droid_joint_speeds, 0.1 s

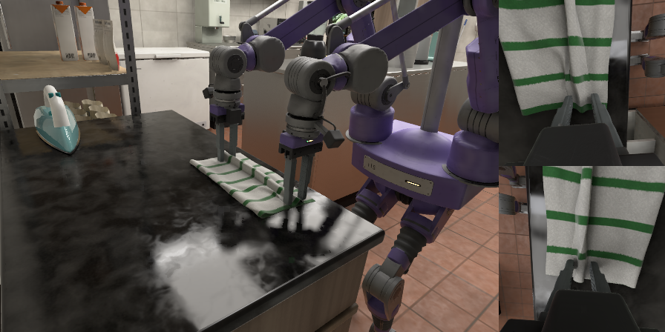R joints 3 25 109 0 80 -93, 504 -204 814, 0 0 -100, 100 0 0, 25. L joints -13 26 108 -2 80 -77, 498 53 815, 0 0 -100, -100 0 0, 29. Torso joints 230. Camera 918 451 1140, -55 -73 -42, -81 58 4

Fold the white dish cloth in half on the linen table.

[0.00, 0.00, 0.00, 0.00, 0.00, 0.00, 0.67, 0.00, 0.00, 0.00, 0.00, 0.00, 0.00, 0.64, 0.000]
